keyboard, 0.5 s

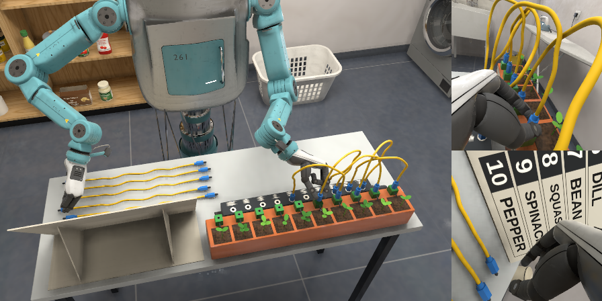R -481 919 664, -56 82 -15, 23 -3 -97, 14, tips 15 26 124, 15 67 125, 7 43 74. L 253 870 653, 16 57 -80, -97 -3 -22, 1, tips 15 -35 124, 16 -58 126, 7 -45 63. Base. Camera 987, -1 72 69, 100 1 0

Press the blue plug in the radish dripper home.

L> f6 x1
